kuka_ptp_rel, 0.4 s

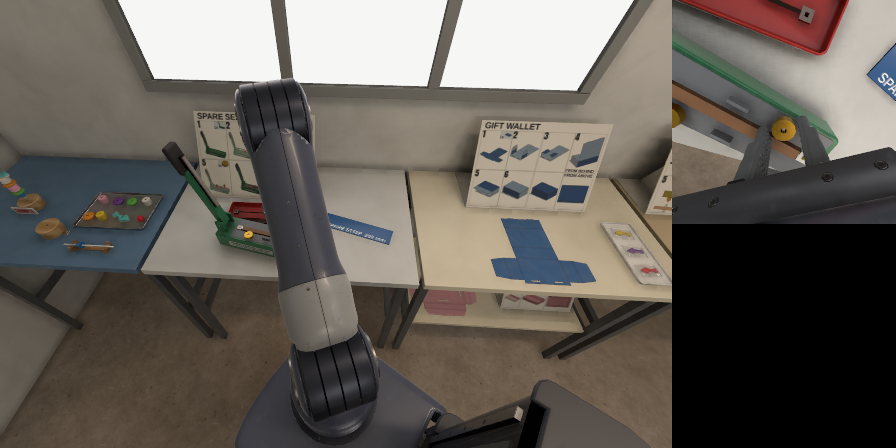R joints 35 54 83 0 43 165, 455 -281 834, 0 0 -100, -34 -94 0, 32. Torso joints 530. Base. Camera -13 91 1551, 39 -51 -77, -80 -60 0

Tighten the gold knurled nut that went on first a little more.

PTP_REL {A1 0.32, A2 -6.13, A3 3.78, A4 -0.61, A5 -2.15, A6 0.65}
